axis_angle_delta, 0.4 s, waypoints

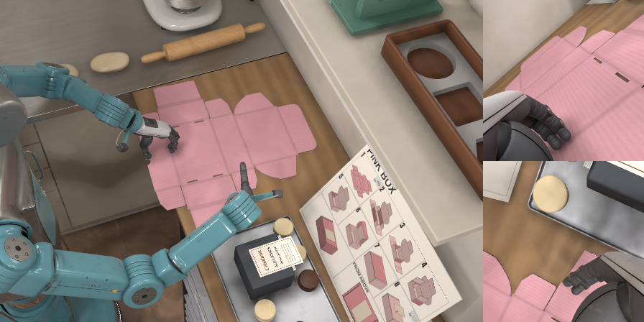R 615 -117 1023, 33 91 -26, -9 -24 -97, 96, tips 15 -12 123, 21 106 124, 4 106 125. L 466 113 928, 2 -7 -100, -100 1 -2, 50, tips 16 -14 125, 21 -79 125, 4 -79 126. Base. Camera 242 -851 2353, 25 50 -83, 93 -37 6

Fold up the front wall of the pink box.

right position: 0.0 0.0 0.0
left position: -0.3 0.0 -0.1; rotation: 0.26 0.72 0.65 0.5; thumb: -0.1 0.1 -0.1; index: 0.0 0.0 0.0; middle: 0.0 0.1 -0.1
base: 0.0 0.0 0.0
